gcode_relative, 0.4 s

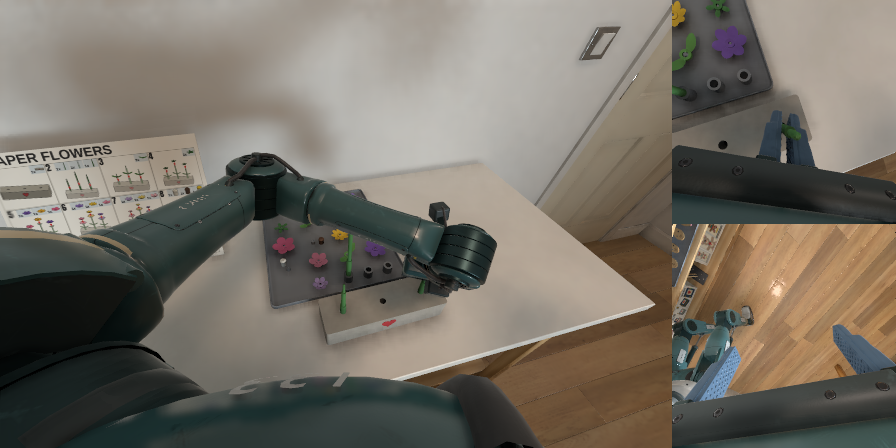R 230 -542 1149, 0 0 -100, 0 -100 0, 110. L 451 6 929, 49 10 -87, 19 -98 0, 8. Base. Head 26 44. Camera 103 36 1356, 65 31 -70, 44 -90 0

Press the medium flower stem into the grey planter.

T2 G91 G1 X0.0 Y0.0 Z0.0 A-0.2 B0.0 C0.0 S29.7
